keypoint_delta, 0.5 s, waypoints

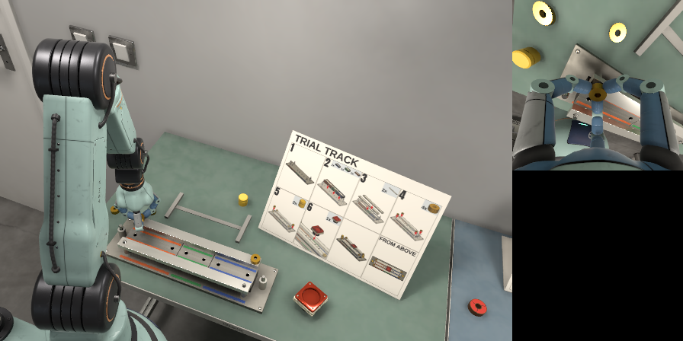R -256 954 726, 0 100 0, 96 0 -29, 19, tips 0 -18 132, 15 8 132, -15 8 132. Base. Camera 1011, 4 71 70, 100 -6 0

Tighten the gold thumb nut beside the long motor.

R500499500528500511472500489t500503498i494497496m505497497 B500500500
